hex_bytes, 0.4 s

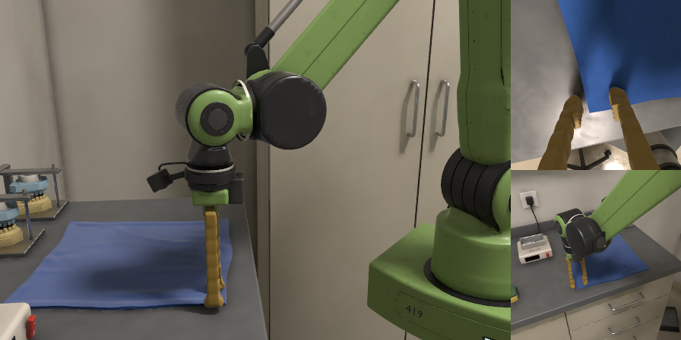R -63 368 646, 0 100 0, -3 0 100, 32. Camera 392, 0 28 96, 100 1 0

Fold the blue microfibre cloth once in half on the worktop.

7FD801885800800800AAC
